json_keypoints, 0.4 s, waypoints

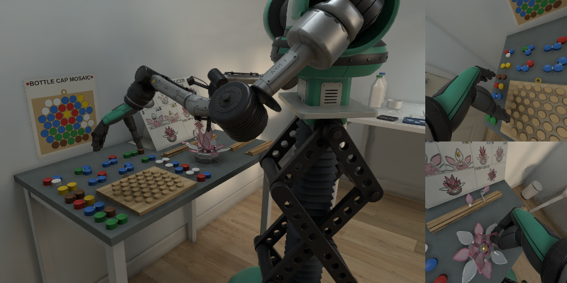R 291 -328 119, 18 13 -97, -19 -97 -17, 0, tips 15 37 124, 18 48 125, 6 45 62, -10 43 56, -22 42 51. L 549 14 166, 0 0 -100, -100 0 0, 96, tips 15 12 123, 21 -106 124, 4 -106 125, -13 -107 122, -28 -104 102. Base. Camera 279 882 476, 0 -95 -32, -100 0 1
{"right": {"points": [269.3, -344.0, 236.4, 292.6, -318.1, 121.2, 288.9, -337.5, 117.8], "thumb": [15.1, 36.7, 124.4], "index": [17.6, 48.4, 124.6], "middle": [6.3, 45.4, 62.4], "ring": [-10.5, 42.5, 55.8], "little": [-22.0, 41.9, 51.2]}, "left": {"points": [549.9, 14.0, 285.8, 491.4, 14.1, 166.0, 607.4, 14.1, 165.5], "thumb": [15.1, 12.0, 123.1], "index": [21.1, -105.7, 124.2], "middle": [4.0, -106.2, 125.3], "ring": [-12.5, -106.9, 121.6], "little": [-28.1, -104.4, 102.2]}, "base": [0.0, 0.0, 0.000]}

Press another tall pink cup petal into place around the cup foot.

{"right": {"points": [266.9, -348.9, 228.8, 293.6, -319.2, 115.3, 289.4, -338.3, 111.0], "thumb": [17.5, 50.1, 120.2], "index": [18.7, 42.4, 122.6], "middle": [6.3, 45.4, 62.3], "ring": [-10.7, 42.8, 55.4], "little": [-21.5, 41.9, 51.2]}, "left": {"points": [549.5, 14.2, 285.9, 491.3, 14.2, 166.0, 607.3, 14.4, 165.8]}, "base": [0.1, 0.0, 0.000]}
